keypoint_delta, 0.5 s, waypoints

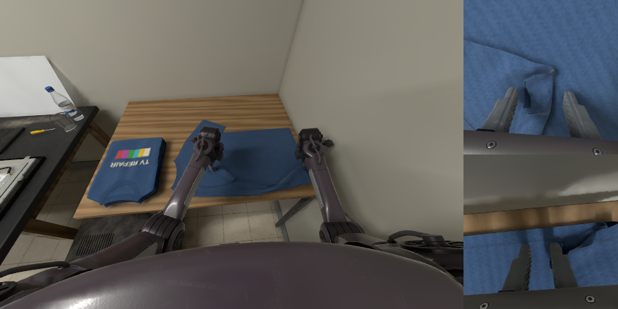R 361 658 419, 25 97 2, 9 -1 -100, 22. L -84 656 414, 0 100 0, 50 0 87, 52. Base. Head -5 54. Camera 691, 0 81 58, 100 0 0

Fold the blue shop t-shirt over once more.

R500500500 L497516499499499496503500503 B500500500
